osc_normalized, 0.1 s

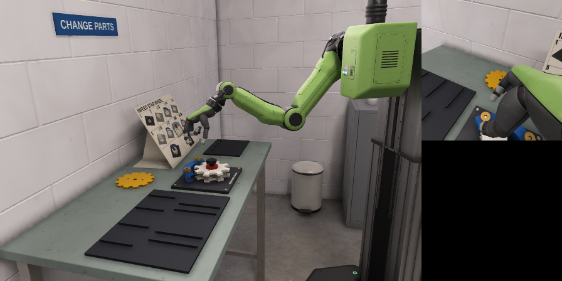R 673 -55 170, 12 40 -91, 95 -30 0, 25, tips 14 19 124, 16 75 126, 6 43 74, -10 40 66. Base. Camera 717 1096 512, -8 -95 -29, -99 10 -5

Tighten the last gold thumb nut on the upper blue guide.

[-0.103, -0.007, 0.006, -0.001, -0.005, 0.009, 0.48, 0.000, 0.000, 0.000, 0.000, 0.000, 0.000, 0.000, 0.000, 0.000, 0.000, 0.000, 0.000, 0.000, 0.000, 0.000]
